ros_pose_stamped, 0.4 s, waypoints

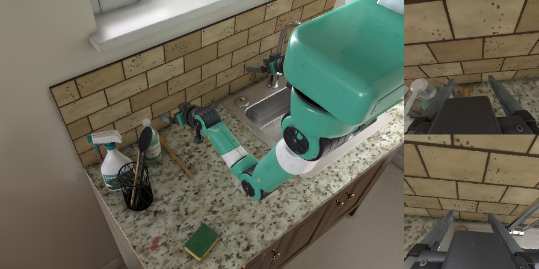R 536 -199 201, 84 0 -54, 0 -100 0, 80. L 536 200 174, 84 0 -54, 0 -100 0, 80. Base. Camera -225 629 1030, 53 -39 -75, -59 -81 0
right_pose: {position: {x: 0.5359, y: -0.1989, z: 0.2012}, orientation: {x: -0.876, y: 0.000, z: -0.482, w: 0.000}}
right_gripper: {position: 0.0800}
left_pose: {position: {x: 0.5356, y: 0.2004, z: 0.1739}, orientation: {x: -0.877, y: 0.000, z: -0.480, w: 0.001}}
left_gripper: {position: 0.0800}
base: {forward: 0.0000, left: 0.0000, turn_left: 0.000}

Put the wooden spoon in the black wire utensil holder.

right_pose: {position: {x: 0.5350, y: -0.1996, z: 0.2008}, orientation: {x: -0.877, y: 0.000, z: -0.481, w: 0.000}}
left_pose: {position: {x: 0.5347, y: 0.1996, z: 0.1733}, orientation: {x: -0.878, y: 0.000, z: -0.479, w: 0.000}}
base: {forward: 0.0156, left: 0.0177, turn_left: 0.000}
